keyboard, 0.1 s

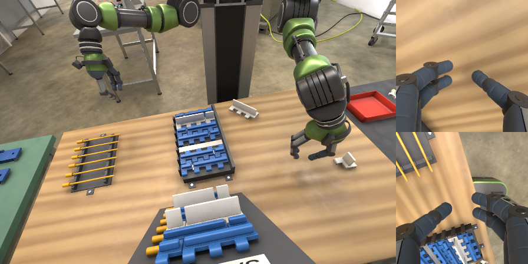R -344 383 537, 0 100 9, 6 -9 99, 27, tips 0 -22 145, 12 21 146, -12 21 146. L 276 495 298, -11 99 1, 93 11 -34, 26, tips 0 22 146, 12 -21 147, -12 -21 147. Base. Camera 576, -8 77 64, 100 10 0

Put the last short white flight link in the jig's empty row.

R> x1 L> d24 q4
